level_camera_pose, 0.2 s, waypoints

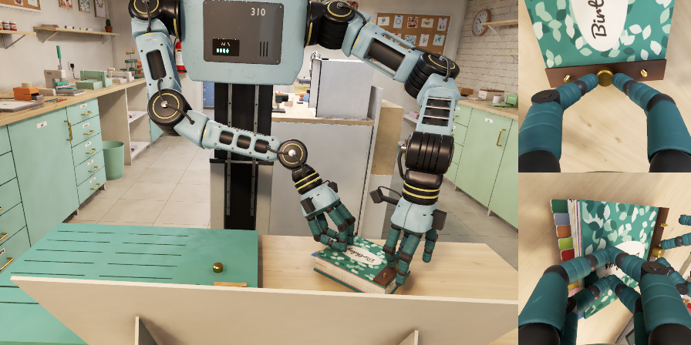R 198 395 678, 51 77 -39, 61 -64 -47, 0, tips 18 0 127, 19 7 132, -19 8 133, -19 1 128. L 297 377 584, 0 100 0, 73 0 68, 13, tips 19 15 133, 19 -14 132, -19 -56 131, -19 56 131. Base. Camera 441, 1 33 94, 100 -4 0
R549599419551577461561436453000t500500500i500500500m500500500r500500500 L574594396500600500573500568013t500500500i500500500m500500500r500500500 B500500500

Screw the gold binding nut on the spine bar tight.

R549599419550577461561436453000t500516490i500464473m500462472r500527480 L574595396500600500573500568000t500498500i500504500
